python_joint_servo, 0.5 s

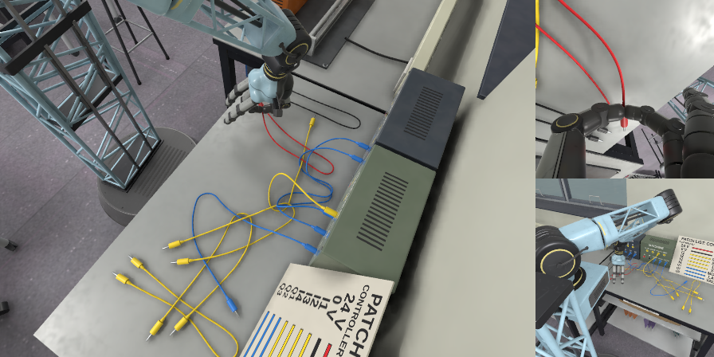R joints 36 84 49 103 -76 51 -154, 599 59 62, -22 8 -97, -85 -50 15, 0, tips 0 -12 159, 30 102 173, 0 7 161, -30 95 176. Torso joints 856. Camera 811 -469 712, -15 44 -89, 93 37 3
arm.servo_j([0.621, 1.472, 0.856, 1.801, -1.333, 0.890, -2.689])
arm.gripper.move(0.000)
arm.move_thumb(0.000, -0.012, 0.159)
arm.move_index(0.030, 0.102, 0.173)
arm.move_middle(0.000, 0.007, 0.161)
arm.move_ring(-0.030, 0.095, 0.176)
torso.move(0.856)

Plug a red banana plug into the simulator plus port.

arm.servo_j([0.746, 1.411, 0.921, 1.757, -1.159, 0.863, -2.373])
arm.move_thumb(0.000, 0.004, 0.148)
arm.move_index(0.030, 0.099, 0.175)
arm.move_middle(0.000, -0.016, 0.144)
torso.move(0.854)
